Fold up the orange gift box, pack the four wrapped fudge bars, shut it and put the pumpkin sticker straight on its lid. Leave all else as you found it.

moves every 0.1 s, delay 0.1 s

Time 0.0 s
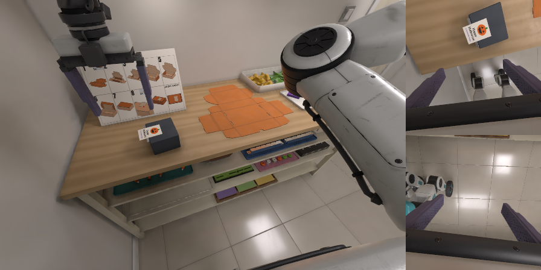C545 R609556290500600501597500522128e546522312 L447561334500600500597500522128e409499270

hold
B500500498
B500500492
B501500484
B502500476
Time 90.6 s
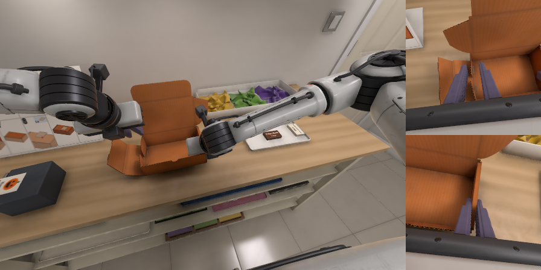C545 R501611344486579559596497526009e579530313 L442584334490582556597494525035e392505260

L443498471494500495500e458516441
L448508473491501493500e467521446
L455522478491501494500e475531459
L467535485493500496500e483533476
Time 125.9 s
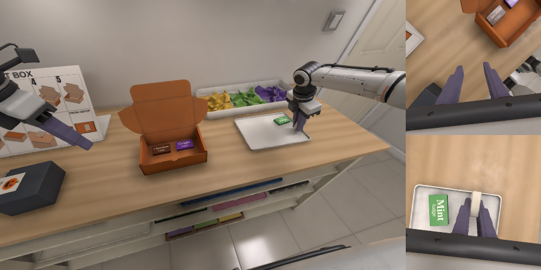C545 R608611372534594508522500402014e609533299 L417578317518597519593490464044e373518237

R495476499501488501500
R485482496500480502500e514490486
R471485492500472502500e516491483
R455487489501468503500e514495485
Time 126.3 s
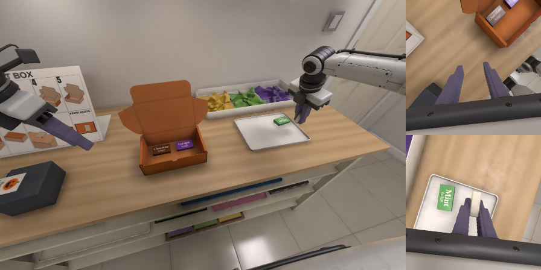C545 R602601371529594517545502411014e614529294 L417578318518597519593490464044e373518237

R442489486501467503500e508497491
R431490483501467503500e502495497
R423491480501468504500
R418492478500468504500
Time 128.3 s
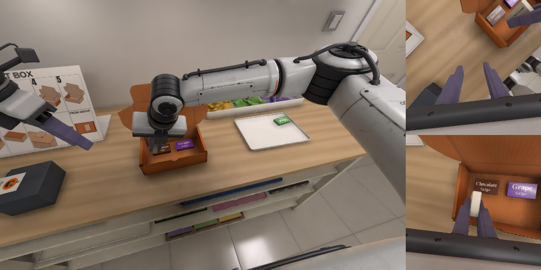C545 R459601331464590525592530526014e558528315 L417578318518597519593490464044e373518237

R495536499
R499526499
R501517499500500500515
R501508499500500500508
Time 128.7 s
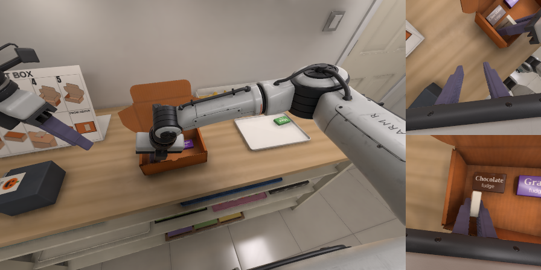C545 R457615330463589526592530526014e554536315 L417578318518597519593490464044e373518237

hold
hold
hold
hold
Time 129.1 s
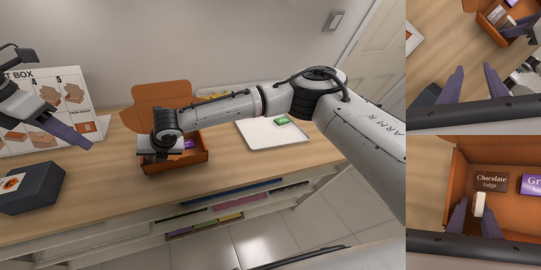C545 R457616330463589526592530526022e554537315 L417578318518597519593490464044e373518237

R501502500499500500513
R503500501
R506499502500501500528
R510499503
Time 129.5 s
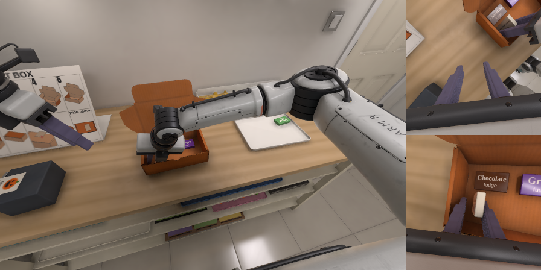C545 R457615330462589526591531526034e555537315 L417578318518597519593490464044e373518237

R509499503500500500527
R508498503
R508498503499500500530
R508498503
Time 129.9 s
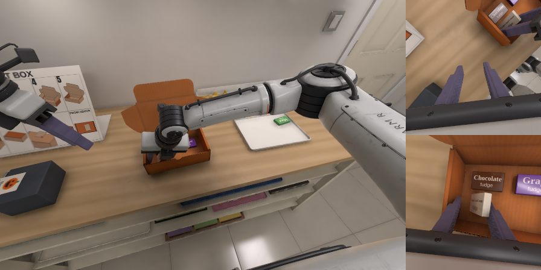C545 R461614331464589526592529526056e558536316 L417578318518597519593490464044e373518237

R508498502499500502529
R507499502500500502500
R506500502500501502525
R505500502
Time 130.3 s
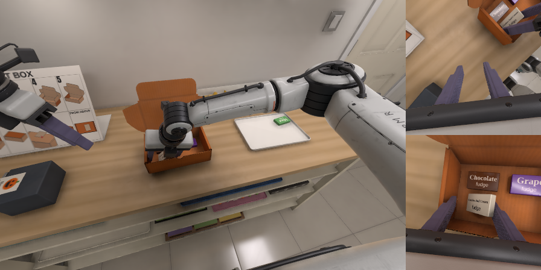C545 R464613332465590527592528527077e560535316 L417577318518597519593490464044e373518237

R504500501
hold
hold
hold
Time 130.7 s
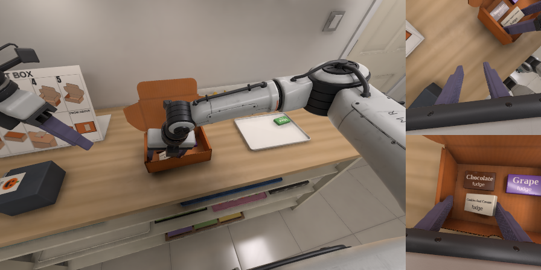C545 R466612332465590527592528526089e562534316 L417578318518597519593490464044e373518237

hold
hold
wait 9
R499501499499500503491
hold
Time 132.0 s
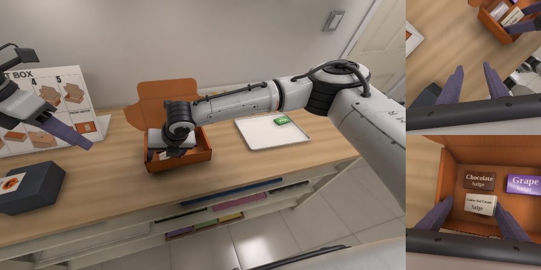C545 R466613333465590527592528526089e562535316 L417578318518597519593490464044e373518237

hold
hold
hold
R499499500
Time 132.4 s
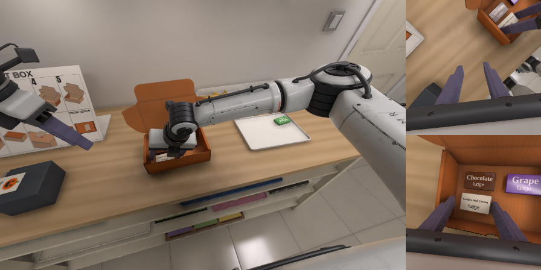C545 R466613332463589526592531525080e563535315 L417578318518597519593490464044e373518237

R501500501
R506500502e504497500
R508500502e507496500 Le500495500
R508501502
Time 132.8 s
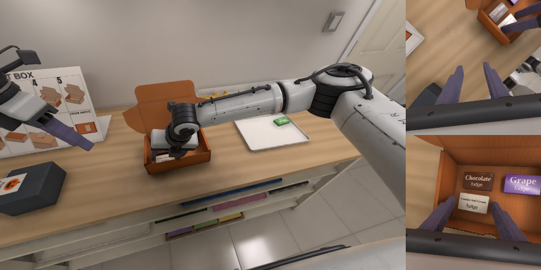C545 R467614333463589526592531526080e564536315 L417579318518597519593490464044e373519237

R507501502
R506500502
R505500502
R505500501
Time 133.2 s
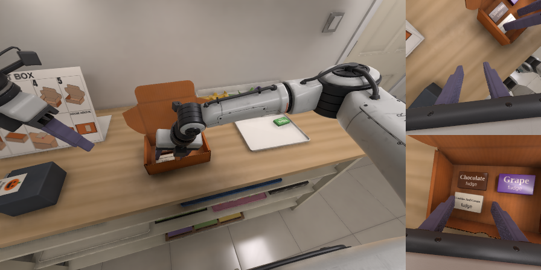C545 R470614334463589526592531526080e567536315 L417579318518597519593490464044e373518237

hold
R501500501
hold
R500500500
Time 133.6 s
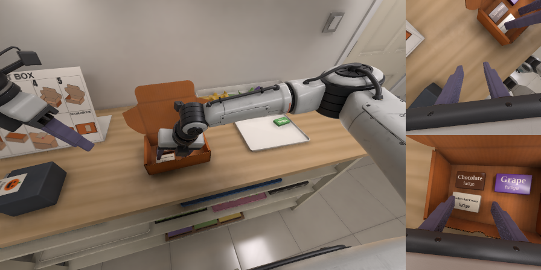C545 R471614334463589526592531526080e569536315 L417579318518597519593490464044e373518237

hold
R502492500
R505477501
R512464505501499496500
R521457509502499489500e501466496
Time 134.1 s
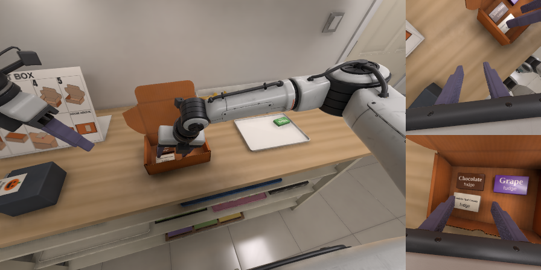C545 R472610334463589526592531526080e570533315 L417579318518597519593490464044e373518237

R531463511503500487506e506466494
R542479513503500489500
R553492517502500492500
R561497520501500493500
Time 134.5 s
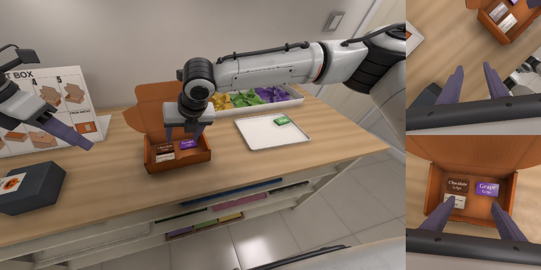C545 R486594339477592530595515527085e575521313 L417578318518597519593490464044e373518237

R564498521501500493497e544498485
R566499521502499493500e542498482
R566499522502499493500e541502480
R564500523501499495500e538505479
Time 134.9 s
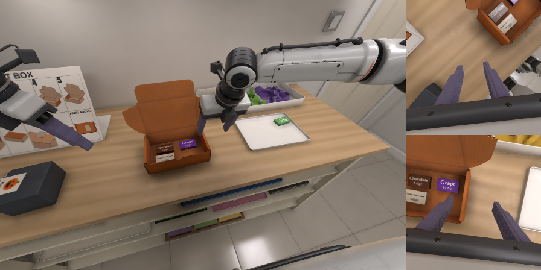C545 R514593348486593532596505529086e595520306 L417578318518597519593490464044e373518237

R562502524500499497500e535507478
R560505525500498498500e531509478
R560507527500498499500
R559506529500498500500
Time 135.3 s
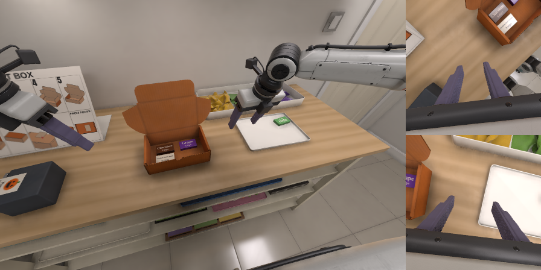C545 R542594359489594533595500531083e611524296 L417578318518597519593490464044e373518237

R558506530501498500500
R557509531501498499500
R556511532501497499500e505505495
R556513531500497499500e500503500
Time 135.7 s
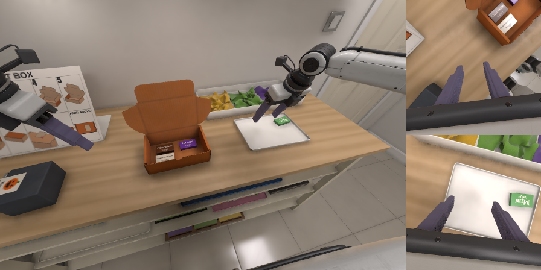C545 R568597373488594532594500534083e619529290 L417578318518597519593490464044e373518237

R556515531500498499500
R555517532501498500500
R541513526501498500500
R519507512
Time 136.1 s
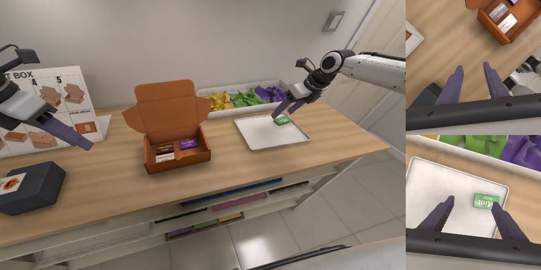C545 R593603387486594532592501538083e617532292 L417578318518597519593490464044e373518237

hold
hold
hold
hold
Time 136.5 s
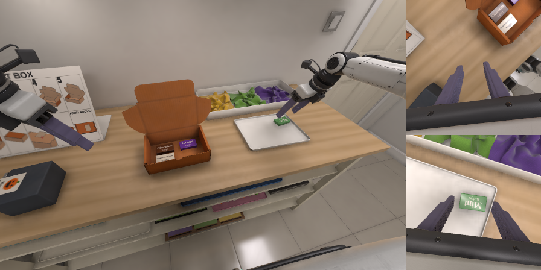C545 R598605390486594532592500539083e615534294 L417578318518597519593490464044e373518237

hold
R499500500
hold
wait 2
R501512501
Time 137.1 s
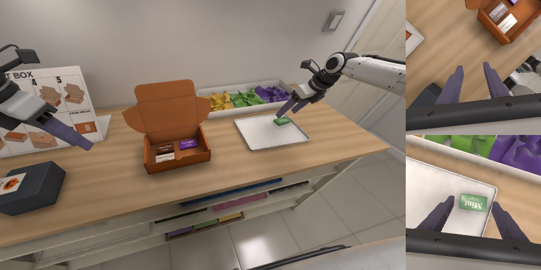C545 R598605390486594532592500539083e615534294 L417578318518597519593490464044e373518237

R501523501
R501522501
R500515500
R498508499
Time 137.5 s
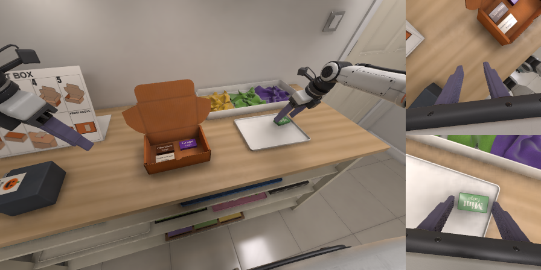C545 R598612390486594532592500539083e614537295 L417578317518597519593490464044e373518237

R496503498
R496504498
R497506498
R498506498500500500500
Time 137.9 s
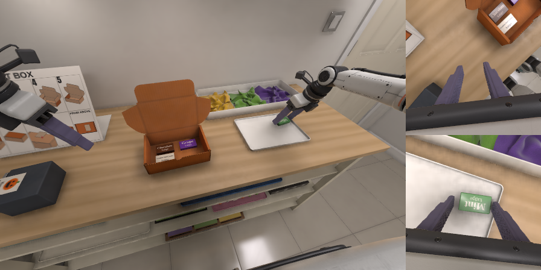C545 R597615390487594532592500539084e615537295 L417578318518597519593490464044e373518237

hold
hold
R498505498498500501460
R498505498498500501460
